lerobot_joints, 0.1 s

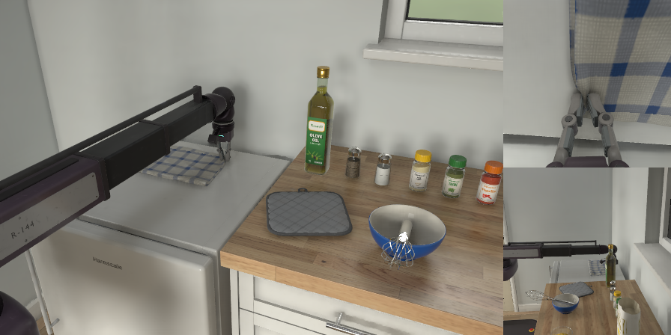R joints 4 201 199 0 -90 -14, 926 -58 12, 0 0 -100, -17 99 0, 8. Torso joints 556. Camera -261 -678 655, 82 36 -45, 40 -92 -1
{"j1.pos": 3.8, "j2.pos": 201.1, "j3.pos": 199.2, "j4.pos": 0.2, "j5.pos": -90.2, "j6.pos": -13.6, "grip.pos": 12, "t1.pos": 556.0}

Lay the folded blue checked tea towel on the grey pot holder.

{"j1.pos": 3.6, "j2.pos": 200.0, "j3.pos": 198.1, "j4.pos": 0.0, "j5.pos": -89.9, "j6.pos": -13.3, "grip.pos": 5, "t1.pos": 556.2}
